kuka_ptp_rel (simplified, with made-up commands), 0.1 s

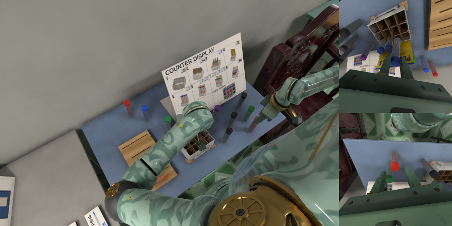R joints 27 58 -74 133 56 -92 87, 252 -218 140, 17 4 -99, -27 96 0, 50. L joints 43 31 -76 117 61 -97 75, 370 61 180, 31 -19 -93, 55 84 1, 24. Torso joints 455. Base. Camera 103 323 893, 43 -27 -86, -56 -83 -2

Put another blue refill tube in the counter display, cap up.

L: PTP_REL {A1 -0.24, A2 0.05, A3 0.00, A4 -0.53, A5 -0.33, A6 0.88, A7 -0.64}
L: GRIP(14.6)
